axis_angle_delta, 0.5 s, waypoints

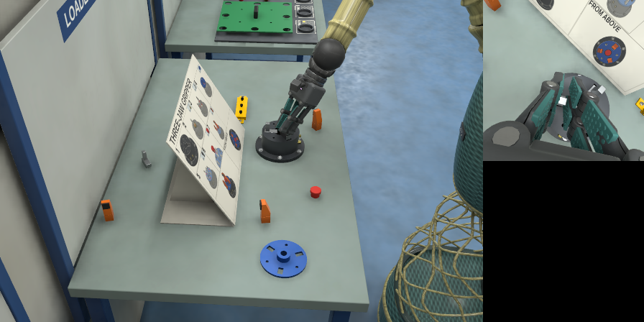R 687 57 108, 41 33 -85, 62 -78 0, 11. Base. Camera 571 1237 944, 16 -76 -63, -98 -20 0

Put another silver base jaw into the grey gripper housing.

position: -0.1 -0.1 -0.3; rotation: -0.73 0.62 -0.29 0.4; gripper: 0.0
base: 0.0 0.0 0.0
